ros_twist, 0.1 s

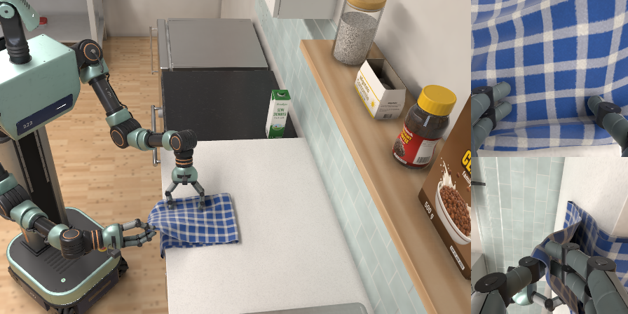R 670 -57 995, 58 82 -5, 11 -13 -99, 0, tips 0 -8 146, 12 4 147, -12 3 148. L 649 139 931, 32 -31 -90, -77 -64 -6, 84, tips 0 51 146, 12 -50 147, -12 -50 147. Camera 1348 -702 2194, -38 62 -68, 80 59 9

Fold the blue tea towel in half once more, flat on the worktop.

right_twist: {linear: {x: -0.005, y: 0.008, z: 0.008}, angular: {x: 0.00, y: 0.00, z: 0.00}}
right_gripper: {position: 0.000}
right_thumb: {thumb_x: 0.000, thumb_y: 0.000, thumb_z: 0.000}
right_index: {index_x: 0.000, index_y: 0.000, index_z: 0.000}
right_middle: {middle_x: 0.000, middle_y: 0.000, middle_z: 0.000}
left_twist: {linear: {x: 0.000, y: 0.000, z: 0.000}, angular: {x: 0.00, y: 0.00, z: 0.00}}
left_gripper: {position: 0.085}
left_thumb: {thumb_x: 0.000, thumb_y: 0.000, thumb_z: 0.000}
left_index: {index_x: 0.000, index_y: 0.000, index_z: 0.000}
left_middle: {middle_x: 0.000, middle_y: -0.011, middle_z: 0.000}
